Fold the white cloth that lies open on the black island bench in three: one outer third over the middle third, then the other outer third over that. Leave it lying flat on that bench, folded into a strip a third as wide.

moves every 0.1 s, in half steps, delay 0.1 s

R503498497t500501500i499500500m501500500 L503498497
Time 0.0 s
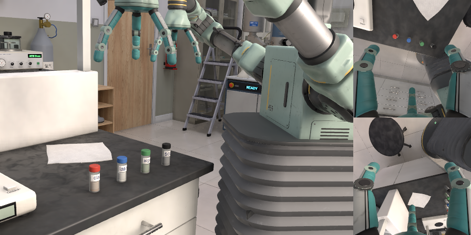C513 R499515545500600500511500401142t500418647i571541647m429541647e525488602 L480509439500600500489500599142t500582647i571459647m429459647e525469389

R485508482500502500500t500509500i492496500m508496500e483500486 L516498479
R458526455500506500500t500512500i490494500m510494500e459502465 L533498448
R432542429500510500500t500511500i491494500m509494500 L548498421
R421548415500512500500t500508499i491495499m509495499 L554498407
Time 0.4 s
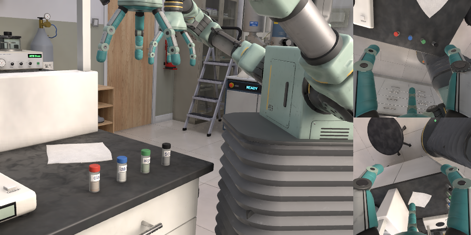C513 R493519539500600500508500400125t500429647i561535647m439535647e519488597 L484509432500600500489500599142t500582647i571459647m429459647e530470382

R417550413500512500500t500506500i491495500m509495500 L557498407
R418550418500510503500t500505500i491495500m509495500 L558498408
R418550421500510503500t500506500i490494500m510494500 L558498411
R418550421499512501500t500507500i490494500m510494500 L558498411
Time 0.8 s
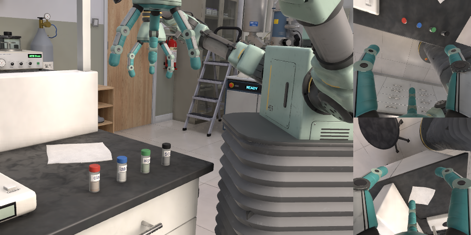C513 R480527526500600501502501400108t500436647i552530647m448530647e509491588 L492510418500600500489500599142t500582647i571459647m429459647e538471372

R420550419499512501500t500508500i491494500m509494500 L558496411
R418552418499512501500t500508500i496498500m504498500 L557498410
R418550418500510503500t500508500i497498500m503498500 L557498410
R418550421500510503500t500508500i498499500 L557498410
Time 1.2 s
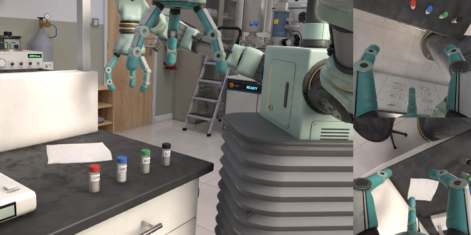C513 R465537512501600500495500400087t500445647i543525647m457525647e499496573 L501510402500600500489500599142t500582647i571459647m429459647e551474360

R418550421499512501500t500501500i492496499m508496499 L557496413
R418552421499512501500t500513498i478487495m522487495 L557496413
R418550421499512501500t500505499i494497499m506497499 L557498413
R418550421500510503500t500501500i506503501m494503501 L557498413
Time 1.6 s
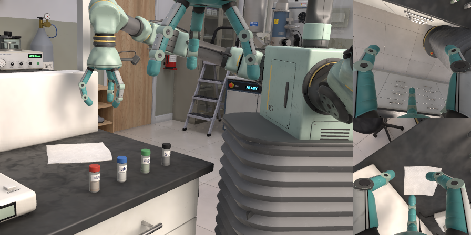C513 R450546497501600500488500401062t500454646i531518645m469518645e491501556 L511509386500600500489500599142t500582647i571459647m429459647e565477352

R424546426500510503500 L554498418
R432540435500510503500 L548496427
R452528455 L534496449
L520496475
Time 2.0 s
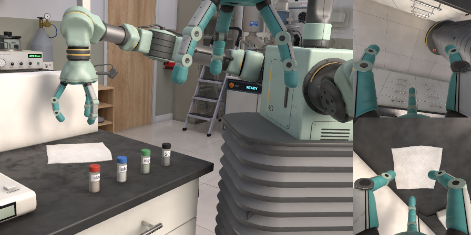C513 R435555483501600501481501402079t500452647i541524647m459524647e488506529 L520510370500600501489499599142t500582647i571459647m429459647e579481346

R492502497
hold
hold
hold
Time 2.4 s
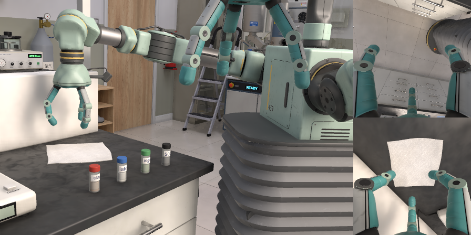C513 R434556483500600500481500402080t500452647i541524647m458524647e488506527 L521510369500600500489500599142t500582647i571459647m429459647e580481346

hold
hold
R508494503 L504494504
hold
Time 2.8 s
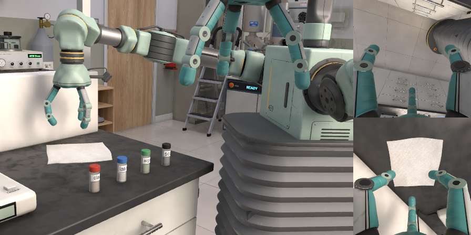C513 R434556482500600500481500402080t500452647i541524647m458524647e488506527 L521510368500600500489500599142t500582647i571459647m429459647e580481346

L504494504
hold
hold
R503540492499498499500
R504578482499494499500
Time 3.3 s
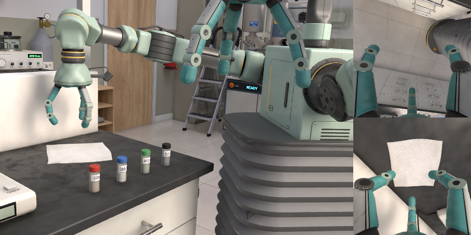C513 R434555483500600500481500402080t500452647i541524647m458524647e488507528 L521509369500600500489500599142t500582647i571459647m429459647e580481346

R504594484
R503576492
R503550500
R504532501
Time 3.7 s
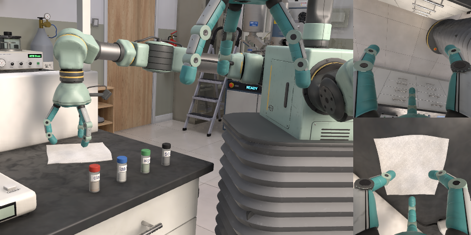C513 R435570480501600500484500401080t500452647i541524647m458524647e487516527 L521509369500600500489500599142t500582647i571459647m429459647e580481346

R504516504
R503510503
hold
hold
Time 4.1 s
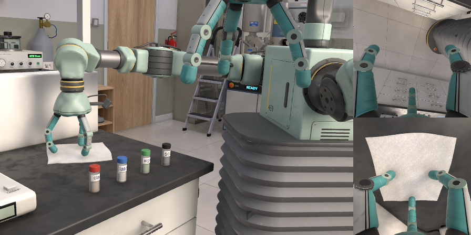C513 R435574480500600500484500401080t500452647i541524647m458524647e487518528 L521509369500600500489500599142t500582647i571459647m429459647e580481346

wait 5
R503498506
hold
hold
hold
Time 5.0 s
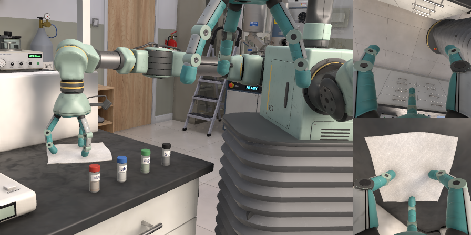C513 R435574480500600500484500401080t500452647i541524647m458524647e487518528 L521509369500600500489500599142t500582647i571459647m429459647e580481346

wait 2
R504502501
R504504501
R503506503
R503506503
hold
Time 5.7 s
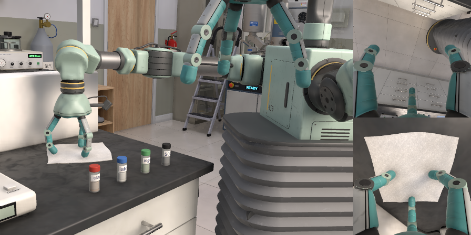C513 R435574480500600500484500401080t500452647i541524647m458523647e487518528 L521509369500600500489500599142t500582647i571459647m429459647e580481346

Rm500501500
hold
Ri500501500
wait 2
R503504503
hold
R508504506501498499500
R520504514500492500500
R537504526500486500500m501501501
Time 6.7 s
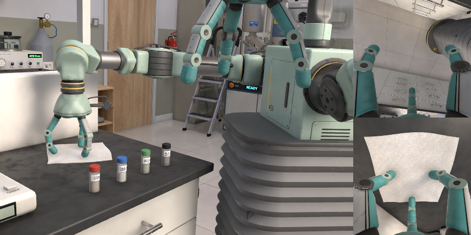C513 R435575480500600500485500401080t500452647i541524646m458524646e487519528 L521509369500600500489500599142t500582647i571459647m429459647e580481346

R554504537500478500500
R563504544501474499500
R569504547501470499500
R572504547500470497500
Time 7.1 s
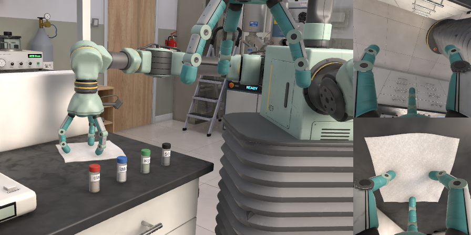C513 R443575486499600499497499400081t500452646i541525646m458525647e487519540 L521509369500600500489500599142t500582647i571459647m429459647e580481346

R572504547500470497500
R571504548501470499500i502499500m502499500
R571504548503470497500
R572504550503470497500
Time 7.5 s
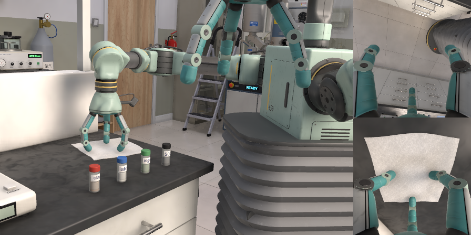C513 R455575493499600499516499401080t500452646i541525646m458525647e488519555 L521509369500600500489500599142t500582647i571459647m429459647e580481346

R571504548501470499500m502498500
R565504545501472499500i501499501
R554504537501478499500
R538504527503484497500
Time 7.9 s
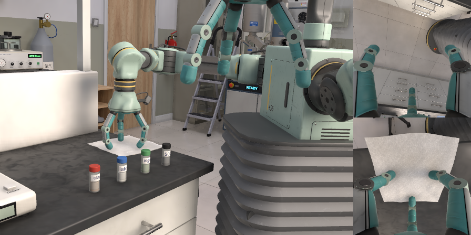C513 R467575502499600499534500406079t500452647i541524646m459524647e492519568 L521509369500600500489500599142t500582647i571459647m429459647e580481346

Ri502500501
R510504507501496499500m501500500
hold
hold
Ri502501500m500501500
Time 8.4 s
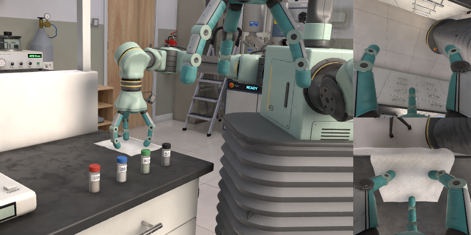C513 R470575503500600500537499407079t500452647i541523647m459523647e493519570 L521509369500600500489500599142t500582647i571459647m429459647e580481346

hold
Ri503501500
R501492501500500500500m500501500
R503476503
R508464511496500504500t500495500i505503500m495504500
R525460534487502513500i503503500m495503500
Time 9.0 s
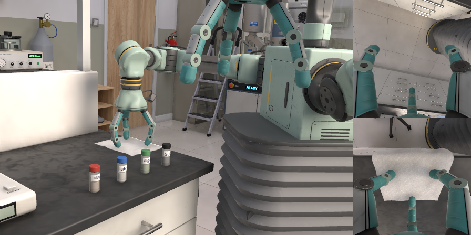C513 R470573503500600499537499407081t500452647i544524647m459524646e493518570 L521509369500600500489500599142t500582647i571459647m429459647e580481346

R542468557476504521500i502502500
R552478569467504527500
R554488568465502527500
R545500557470500524500
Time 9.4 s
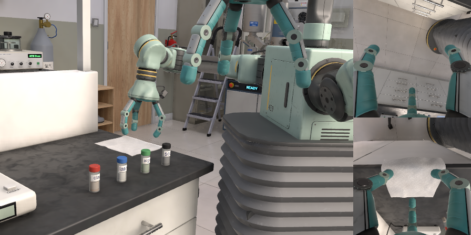C513 R477568513485597483536489407090t500447647i546526647m454527646e504522590 L522509369500600500489500599142t500582647i571459647m429459647e580481346

R535506544474500520500
R530512535477500517500
R527514533476500518500
R524520530474500520500
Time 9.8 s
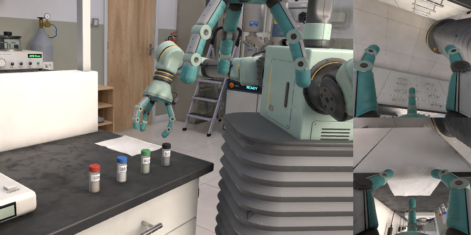C513 R483569519474591468538480410090t500447647i546526647m454527646e518528604 L521509369500600500489500599142t500582647i571459647m429459647e580481346

R523524528473500521500
R520528526473500521500
R517528520473500521500
R511530514473500521500
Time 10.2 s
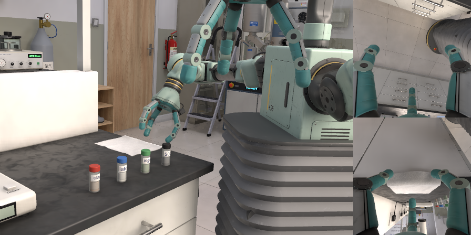C513 R485573523464582456541472413090t500447647i546526647m454527646e530532613 L521509369500600500489500599142t500582647i571459647m429459647e580481346

R508532509473500521500
R506536506476500521500
R499536496476500521500
R483534474476500521500
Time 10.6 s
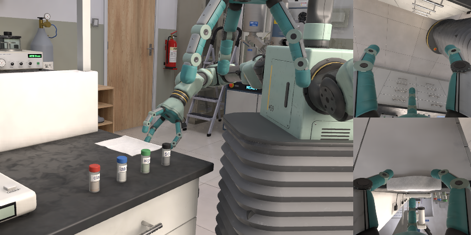C513 R486579524454569444545464418090t500447647i546526647m454527646e543535619 L521509369500600500489500599142t500582647i571459647m429459647e580481346

R470526459477500517500
R466508455
R473488465
R485470479
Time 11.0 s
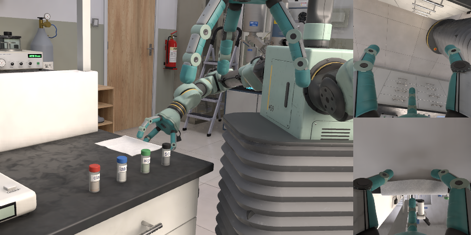C513 R481583518449558437549459423090t500447647i546526647m454527646e543541618 L521509369500600500489500599142t500582647i571459647m429459647e580481346

R496460493e483486494
R501454499e490476501
R504454501
R504462501
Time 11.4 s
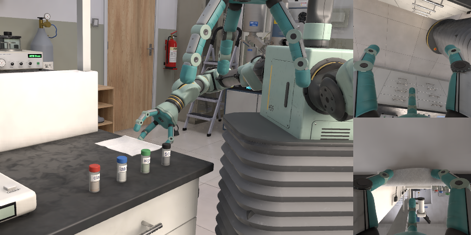C513 R480576516449558437548459423090t500447647i546526647m454527646e540540617 L521509369500600500489500599142t500582647i571459647m429459647e580481346

R503472503
hold
R501492501
hold
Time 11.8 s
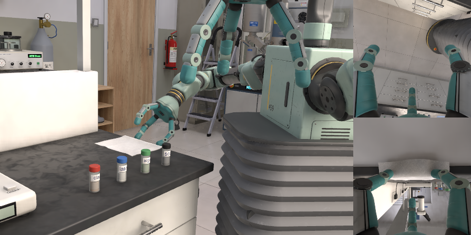C513 R480572516449558437548459423090t500447647i546526647m454527646e540538617 L521509369500600500489500599142t500582647i571459647m429459647e580481346

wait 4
R501498499
hold
hold
hold
R499474496507498496500
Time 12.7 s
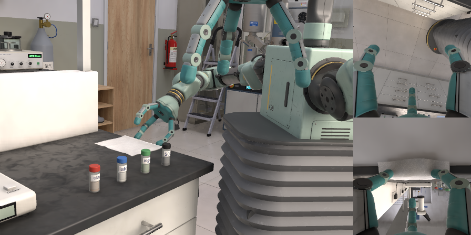C513 R480572516449558437548459423090t500447647i546526647m454527646e539538617 L521509369500600500489500599142t500582647i571459647m429459647e580481346

R493450487513498490500
R475436463521498485500
R456446436524500482500
R442472419524500482500e360482396
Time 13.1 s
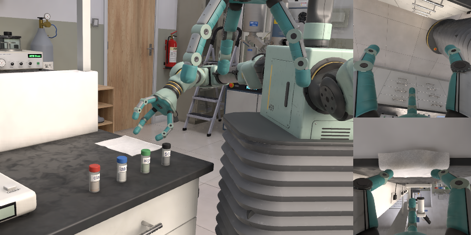C513 R477565513453566442547462420090t500447647i546526647m454527646e526535610 L522509369500600500489500599142t500582647i571459647m429459647e580481346

R439502416520500483500e380486396
R452526435513500490500
R469536457
R485532482
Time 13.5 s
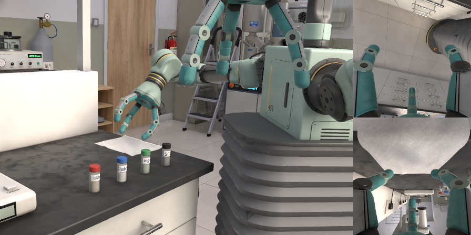C513 R467566499460576449544467416090t500447647i546526647m454527646e510535595 L521509369500600500489500599142t500582647i571459647m429459647e580481346

R494524494
R499512499
R501508499500500500500
hold
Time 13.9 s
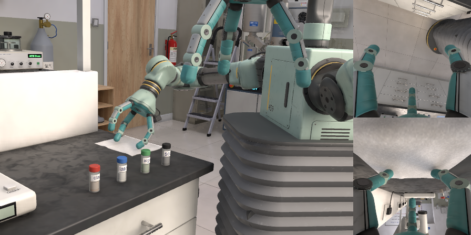C513 R465570498459576450544468416090t500447647i546526647m454527646e509537594 L521509369500600500489500599142t500582647i571459647m429459647e580481346

hold
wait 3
R500502500
R497502497
R496502493
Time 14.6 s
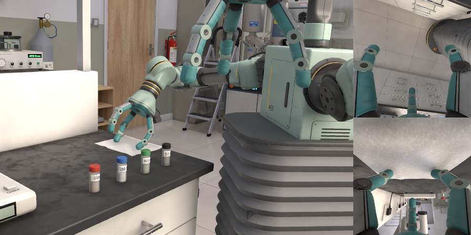C513 R465570497459576450544468416090t500447646i546527647m454527646e509537593 L521509369500600500489500599142t500582647i571459647m429459647e580481346

R492502489
R492502489
R492500489
R494500491
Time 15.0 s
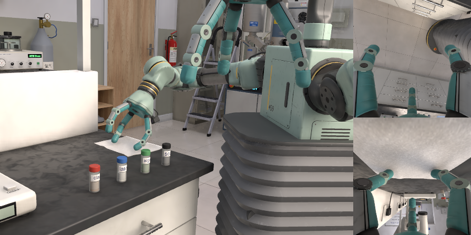C513 R464570496459576450543468416090t500447646i546527647m454527646e507537592 L521509369500600500489500599142t500582647i571459647m429459647e580481346

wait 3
Rt500500501
hold
R501502501500498500500i501499500
R500502500500494500500
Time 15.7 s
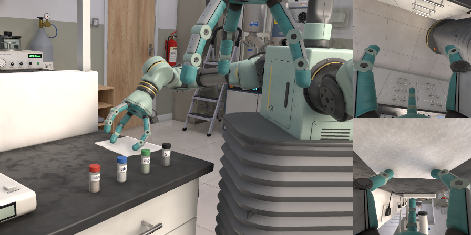C513 R463570495459576450544468416090t500447647i546527647m454527646e506537591 L521509369500600500489500599142t500582647i571459647m429459647e580481346

R500502497499490499500i501500500
R499502496499486499500t500499500i501500500
R499502496499484499500
R499502496499486499500
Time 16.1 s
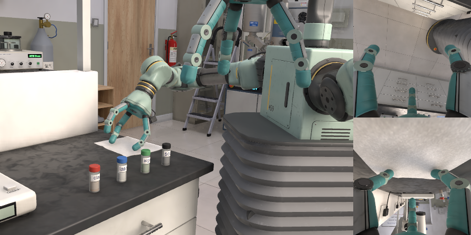C513 R463570494462577448548468418090t500448647i546527647m454527646e506537590 L521509369500600500489500599142t500582647i571459647m429459647e580481346

R500502497497490500500
Rt500499499
hold
R501502499500498500500
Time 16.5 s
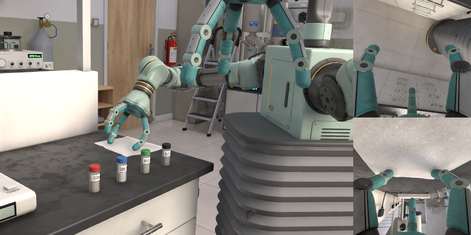C513 R463570493465576446553468421090t500447647i546527647m454527646e507537591 L521509369500600500489500599142t500582647i571459647m429459647e580481346

Rt500499500
hold
R503492503504502496500
R503482503516506487500
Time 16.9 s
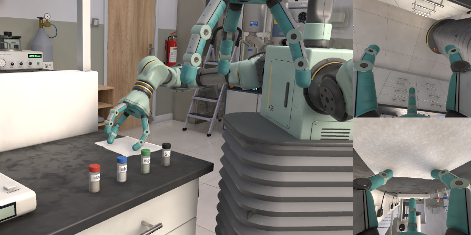C513 R463571493466577446553468422090t500447646i545527646m454527646e506537590 L521509369500600500489500599142t500582647i571459647m429459647e580481346

R506476506526510480500t500500501
R513476510535512476500
R520484517537512475500t500501500
R523492523538512473500
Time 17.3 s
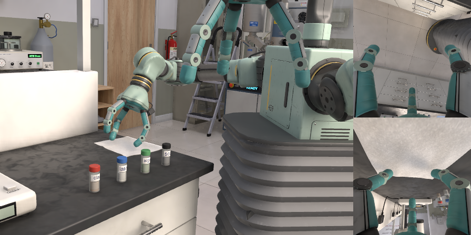C513 R464568495473588461545476414091t500446647i546527647m454527646e500527583 L521509369500600500489500599142t500582647i571459647m429459647e580481346

R523502526537512472500
R521512524537510472500
R517522520535510470500
R513528516534510472500
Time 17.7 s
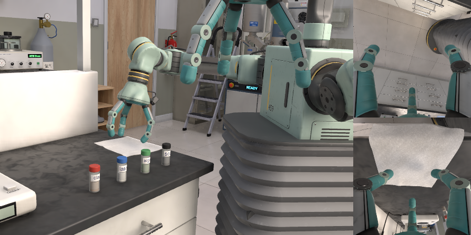C513 R468569499485597480537487408090t500447646i546527647m454527646e497520577 L521509369500600500489500599142t500582647i571459647m429459647e580481346

R508530511530508476500
R507526507518504485500
R504518504510502493500
hold
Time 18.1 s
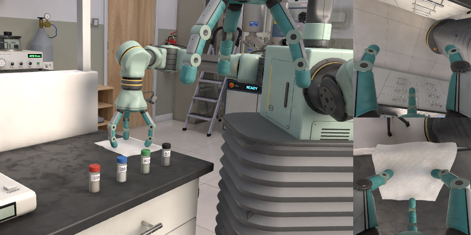C513 R469574501499600498531499405090t500447646i546527647m454527646e493517569 L521509369500600500489500599142t500582647i571459647m429459647e580481346

hold
Rm500499500
hold
hold
Rm501499501
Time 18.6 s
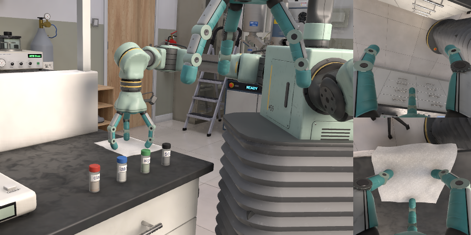C513 R470575501500600499531499405090t500447646i546527646m454527646e493517568 L521509369500600500489500599142t500582647i571459647m429459647e580481346

hold
R500502503500498500500m501498501
R499502501500494500500
R497504500500490500500
R497504497501484499500i500499500
R497504497501484499500
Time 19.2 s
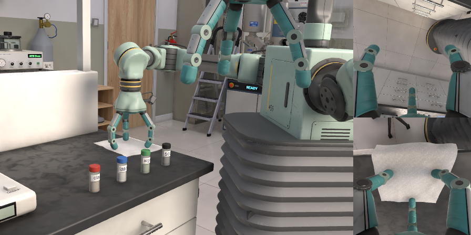C513 R469575501500600499533499406090t500447646i546527647m455526647e493517568 L521509369500600500489500599142t500582647i571459647m429459647e580481346

R497502497501484499500i499499500
Rm499502501
R500502500500494500500i499500500m499503501
hold
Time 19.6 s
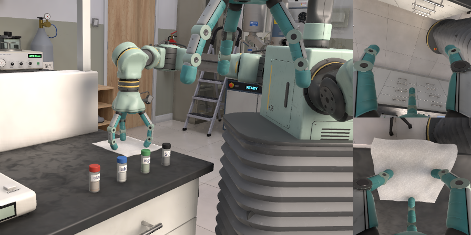C513 R468575501500600499541499409088t500447646i546526647m455524647e492516567 L521509369500600500489500599142t500582647i571459647m429459647e580481346

Rm498504500
hold
hold
hold
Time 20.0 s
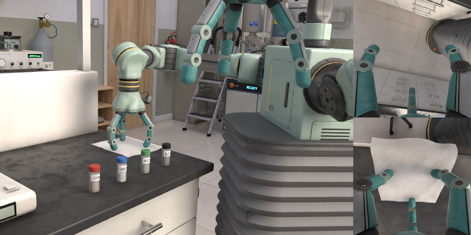C513 R468575500500600499542499409090t500447646i546526646m454526647e492516567 L521509369500600500489500599142t500582647i571459647m429459647e580481346

R501480501m499502500
R504466504
R513462516496502504500m499501500
R524472527490506510500m500499500
R531482537484510513500
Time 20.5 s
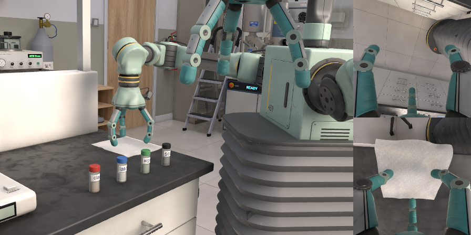C513 R469571501500600499542499409091t500447646i546526646m454528647e493514568 L521509369500600500489500599142t500582647i571459647m429459647e580481346

R534486543482512515500
R541486552476508518500
R548490560472504523500
R545496557470500524500
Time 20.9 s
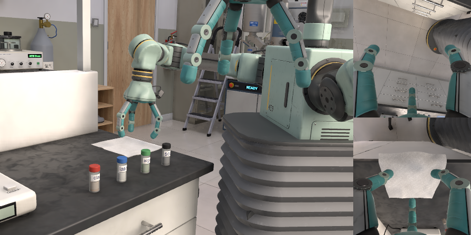C513 R474568507490599489537493407090t500447646i546526646m454527647e499516581 L521509369500600500489500599142t500582647i571459647m429459647e580481346

R538504547473500521500
R531510540476500518500
R527514535477500517500
R525518531476500518500
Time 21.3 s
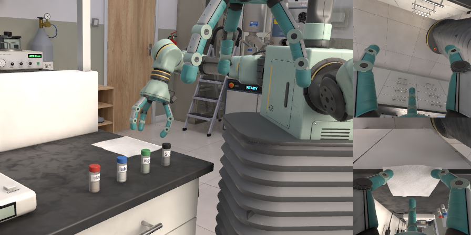C513 R481568516477593473538483409090t500447646i546526646m454527647e512523599 L522509369500600500489500599142t500582647i571459647m429459647e580481346

R523522528474500520500
R521526524473500521500
R518528521472500523500
R514532517472500523500
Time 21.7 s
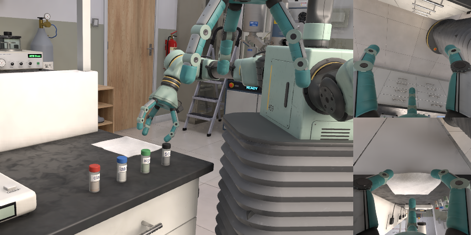C513 R485573521465583457541473413090t500447646i546526646m454527647e530531613 L521509369500600500489500599142t500582647i571459647m429459647e580481346

R508534511473500521500
R506534506474500520500
R500534500476500518500
R487534482474500520500
